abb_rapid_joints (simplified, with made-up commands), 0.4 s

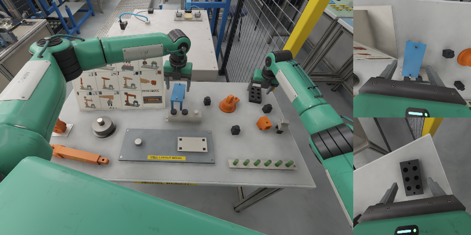R joints 65 11 -50 43 43 -79 21, 843 -189 52, 26 1 -97, 2 -100 0, 82. L joints 84 33 -91 83 -94 85 -122, 672 182 117, 0 0 -100, 13 -99 0, 80. Torso joints 661. Base. Head 17 52. Camera 129 22 624, 59 18 -79, 29 -96 0
T_ROB_R: MoveAbsJ [65.3,11.4,-49.9,43.4,43.1,-79.2,21.2], v10, fine, tool0;
T_ROB_R: g_MoveTo 82.0;
T_ROB_L: MoveAbsJ [84.0,33.0,-91.4,82.5,-94.4,84.6,-122.5], v10, fine, tool0;
T_ROB_L: g_MoveTo 80.0;
Set_torso [660.6];
Set_base [0.0,0.0,0.0];
Set_head [17.0,51.9];

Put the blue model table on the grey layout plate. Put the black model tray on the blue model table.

T_ROB_R: MoveAbsJ [65.4,10.5,-49.9,40.9,43.0,-77.7,20.2], v30, fine, tool0;
T_ROB_L: MoveAbsJ [83.3,32.4,-91.6,81.6,-94.8,83.9,-122.8], v20, fine, tool0;
Set_head [16.9,51.9];
